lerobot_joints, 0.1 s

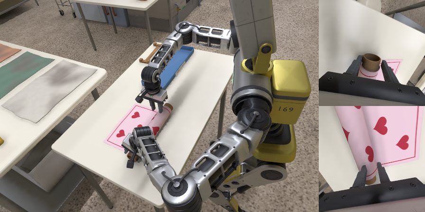R joints 94 14 -99 90 -86 82 0, 436 -8 884, 0 -1 -100, 96 -27 0, 30. L joints 94 61 -108 114 67 -57 -45, 479 240 854, 41 -11 -91, 87 -24 42, 56. Torso joints 359. Base. Camera 137 688 1668, 27 -65 -71, -96 -25 -13
{"right_j1.pos": 94.5, "right_j2.pos": 14.3, "right_j3.pos": -99.3, "right_j4.pos": 89.7, "right_j5.pos": -85.6, "right_j6.pos": 82.2, "right_j7.pos": 0.4, "right_grip.pos": 28, "left_j1.pos": 93.7, "left_j2.pos": 61.2, "left_j3.pos": -108.2, "left_j4.pos": 113.9, "left_j5.pos": 67.5, "left_j6.pos": -56.7, "left_j7.pos": -44.8, "left_grip.pos": 51, "t1.pos": 358.6, "forward.pos": 0.0, "left.pos": 0.0, "turn_left.pos": 0.0}

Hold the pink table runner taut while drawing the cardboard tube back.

{"right_j1.pos": 94.5, "right_j2.pos": 14.3, "right_j3.pos": -99.3, "right_j4.pos": 89.7, "right_j5.pos": -85.6, "right_j6.pos": 82.2, "right_j7.pos": 0.4, "right_grip.pos": 28, "left_j1.pos": 93.5, "left_j2.pos": 61.1, "left_j3.pos": -108.3, "left_j4.pos": 114.0, "left_j5.pos": 67.2, "left_j6.pos": -56.5, "left_j7.pos": -44.6, "left_grip.pos": 51, "t1.pos": 358.6, "forward.pos": 0.1, "left.pos": 0.0, "turn_left.pos": 0.0}
